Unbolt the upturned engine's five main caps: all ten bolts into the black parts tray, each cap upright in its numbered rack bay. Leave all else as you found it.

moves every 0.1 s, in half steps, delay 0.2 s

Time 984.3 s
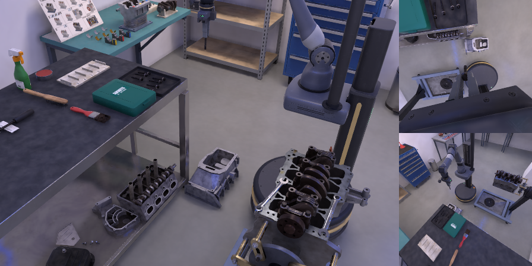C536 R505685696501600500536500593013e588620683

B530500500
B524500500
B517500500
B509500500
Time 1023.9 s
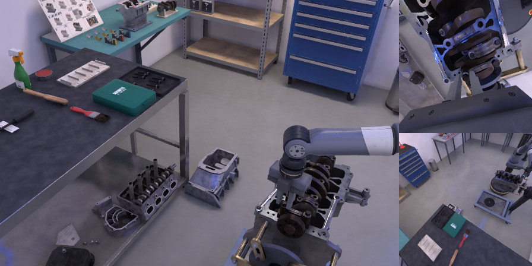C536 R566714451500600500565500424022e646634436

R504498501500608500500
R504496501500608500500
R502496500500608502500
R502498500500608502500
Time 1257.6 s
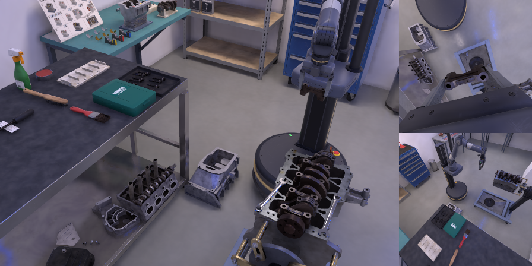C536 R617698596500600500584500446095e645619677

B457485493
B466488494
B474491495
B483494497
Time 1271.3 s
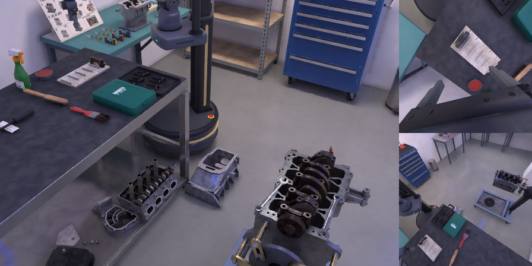C536 R338698758500600500547500412110e402635811

B448494520
B444493522
B443492522
B445493521
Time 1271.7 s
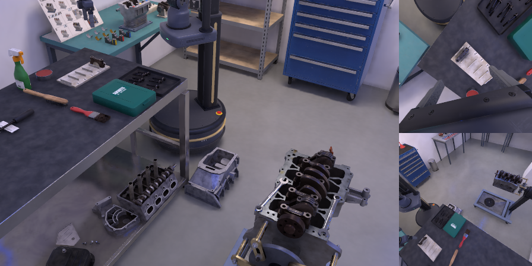C536 R361697762500600500551500414110e423635819

B455495517
B466496513
B481497508
B491500504
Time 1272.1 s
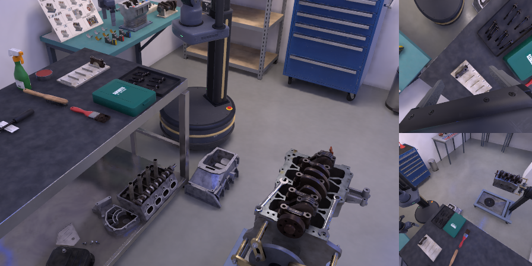C536 R383697767500600500556500417110e442636827

B491506503
B481514507
B468521511
B459526515
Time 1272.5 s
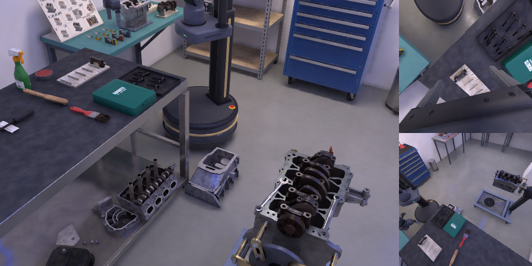C536 R390698766500600500557500418110e449636827

B453530517
B450532519
B447533519
R502498502 B450532519
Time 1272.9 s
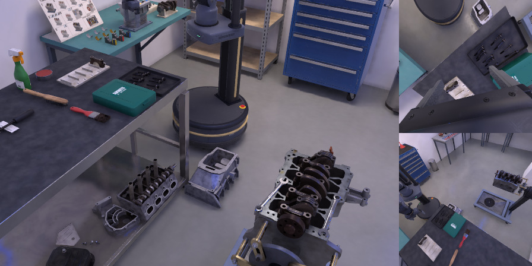C536 R425698759500600500562500421110e476635824

B453530517
B460525515
B469519511
B480513508
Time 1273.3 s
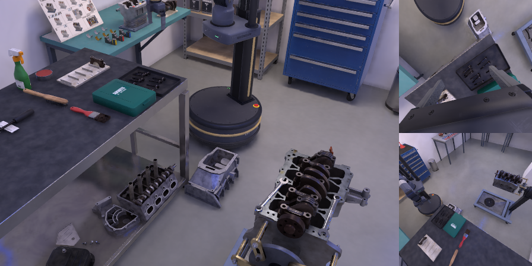C536 R451698755500600500565500424110e503636822

B491507504
B497505502
B497511502
B494522504
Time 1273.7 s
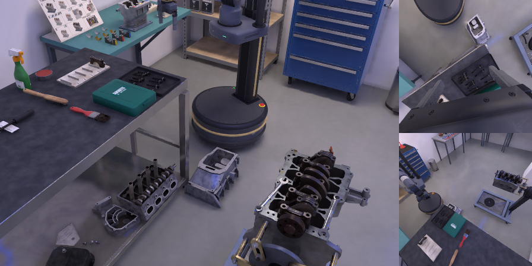C536 R459698754500600500566500425110e510635821

B491532506
B489539508
B487546510
B485553511
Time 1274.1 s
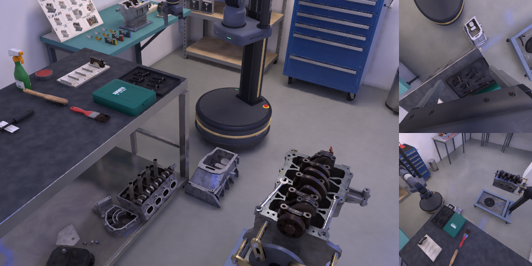C536 R475698742500600500568500427110e522635813

B482559512
B481563513
B481565514
B481565514
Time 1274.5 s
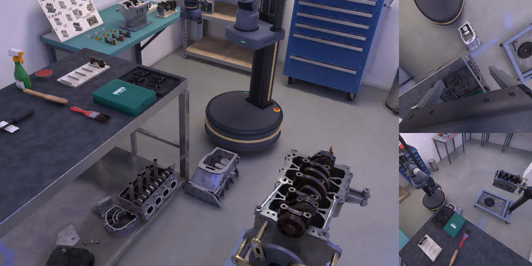C536 R499698726500600500570500429110e546635797

B480567514
B480564513
B482561513
B483557512
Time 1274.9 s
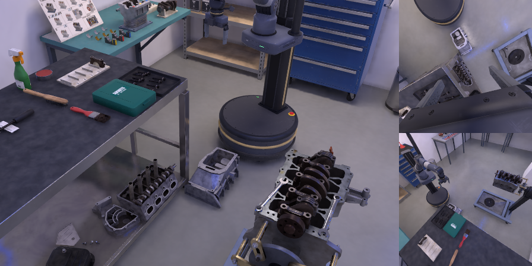C536 R534698705500600500573500432110e574635779

B485551511
B487545509
B489537508
B491529506
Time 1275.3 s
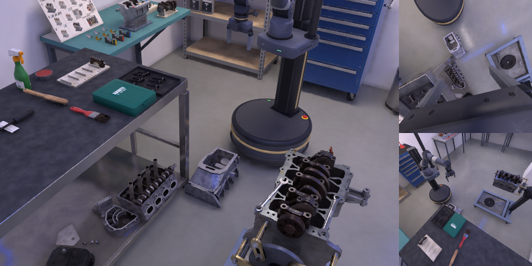C536 R555698692500600500575500434110e597636766

B494519504
B498510502
B501506501
B506510502
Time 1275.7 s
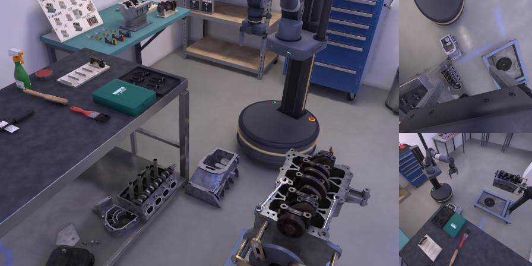C536 R566698687500600500576500435110e606635761

B511520505
B516531507
B521540508
B525547510
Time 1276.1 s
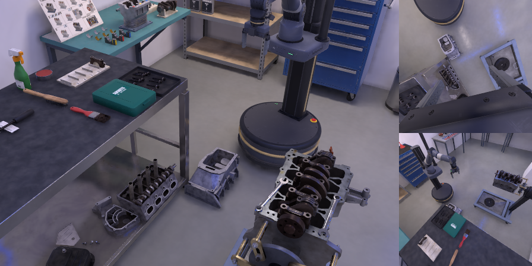C536 R570698677500600500577500436110e610636752

B528552512
B530556513
B531558513
B530558513
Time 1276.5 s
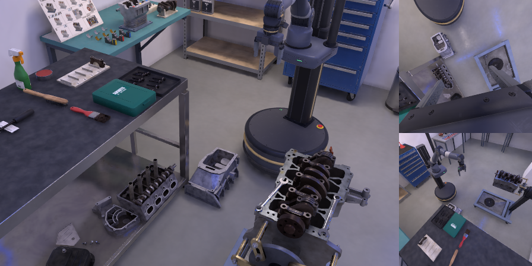C536 R583698651500600500579500439110e621636727

B529557512
B527552511
B525546510
B521539509
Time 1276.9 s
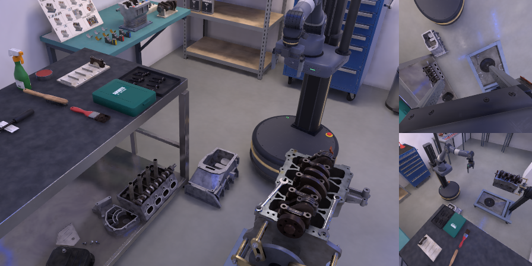C536 R599698623500600500581500442110e634635700

B516529507
B510519504
B505509502
B505504501
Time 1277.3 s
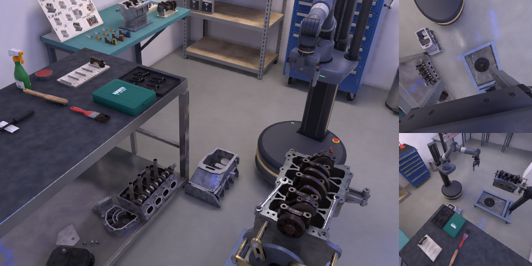C536 R609698607500600500582500443110e641635686

B511504502
B520507504
B529510506
B538513507
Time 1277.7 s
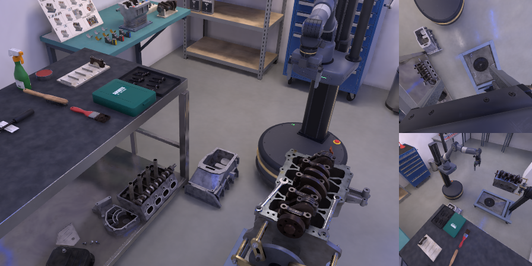C536 R608697602500600500583500444110e640636680

B545516508
B551518510
B556520511
B561522512
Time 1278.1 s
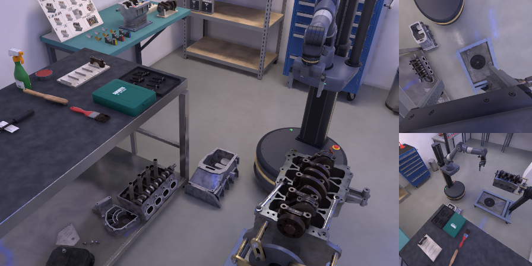C536 R606698581500600500584500446110e636636660

B564523512
B566523512
B564523512
B563523512
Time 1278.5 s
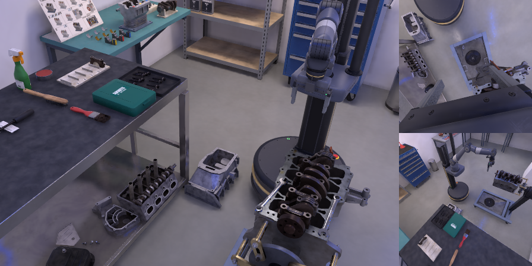C536 R604698551500600500586500449110e631636631

B559521512
B556520511
B549518509
B543516508
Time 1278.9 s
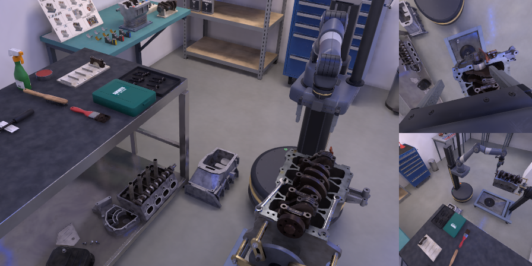C536 R603698522500600500588500452110e628635603

B536512507
B528510506
B518506504
B509503502
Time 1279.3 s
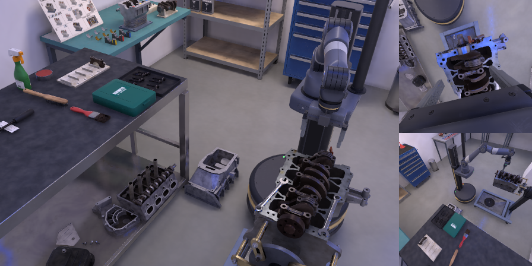C536 R603698504500600500589500454110e626635586

hold
hold
hold
hold
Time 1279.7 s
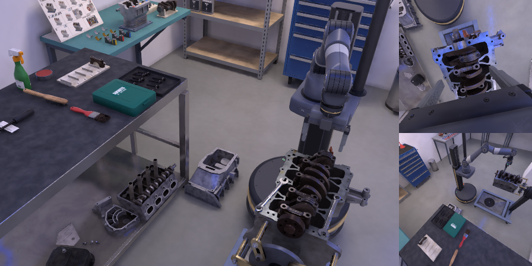C536 R603698502500600500589500454110e626635584

R496508497
R493520493
R491538491
R491546491
